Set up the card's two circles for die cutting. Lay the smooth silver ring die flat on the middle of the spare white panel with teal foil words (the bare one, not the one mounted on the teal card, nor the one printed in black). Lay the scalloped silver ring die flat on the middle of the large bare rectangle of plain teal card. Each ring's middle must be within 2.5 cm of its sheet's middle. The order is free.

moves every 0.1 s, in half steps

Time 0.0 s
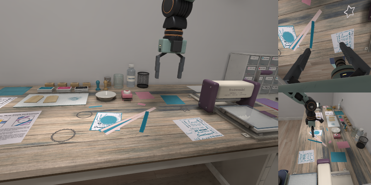C519 R527534391501600498598499521080e565417326

hold
R494502500
R484508498
R466518496500494500500
R446530496500488500500
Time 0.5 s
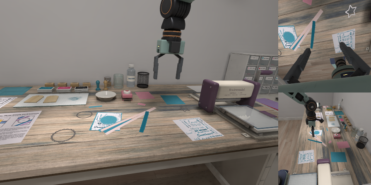C519 R525535391501600498598499521080e563417327

R424540495500478500500
R407546492500472500500
R396550492500466500500
R391552490500462500500
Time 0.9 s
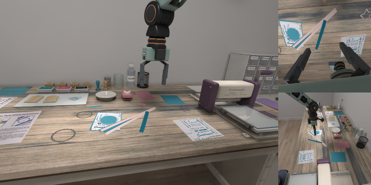C519 R511542390502600498594499535080e556424331

R391554493500458500500
R390554494501456501460
R388554496501454501460
R388552496501452501460
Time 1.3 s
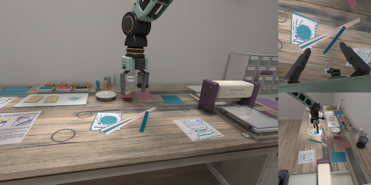C519 R495550389502600498584499554080e546435335

R386552493500452500500
R387550491500452500500
R386548490501454501460
R387546491501456501474
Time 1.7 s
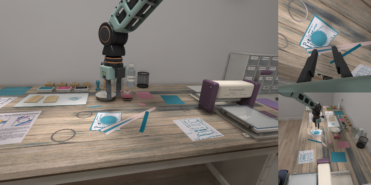C519 R474560388503600499563499577026e535449338

R390546491501460501500
R390548491501464501500
R396552492500470500500
R404554492500476500500
